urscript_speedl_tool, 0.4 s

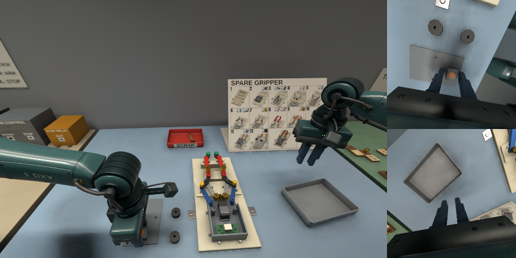R 335 333 344, 0 100 0, -96 0 27, 19. L -130 422 186, -1 100 0, 7 0 -100, 35. Base. Camera 444, 0 54 84, 100 0 0

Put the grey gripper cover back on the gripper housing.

speedl(in_tool([0.000, 0.000, 0.000, 0.00, 0.00, 0.00]), a=5) # right
rq_move(212) # right
speedl(in_tool([0.000, -0.001, 0.006, 0.00, 0.00, 0.00]), a=5) # left
rq_move(255) # left
set_base([0.000, 0.000, 0.000])
